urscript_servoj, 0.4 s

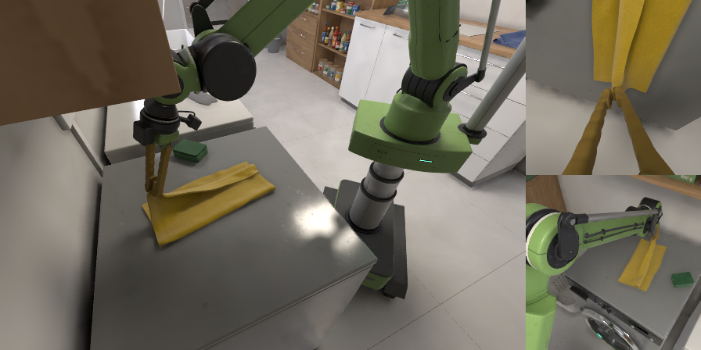R joints 42 35 121 -2 69 -30, 686 -596 105, 24 -27 -93, 24 95 -21, 2. Torso joints 208. Camera 943 -226 496, -67 -27 -69, -36 93 -1
servoj([0.7408, 0.6167, 2.1195, -0.0291, 1.1959, -0.5198])
rq_move(249)
set_torso([0.208])

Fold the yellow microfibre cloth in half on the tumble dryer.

servoj([0.7648, 0.6611, 2.0957, 0.0005, 1.2565, -0.5927])
rq_move(255)
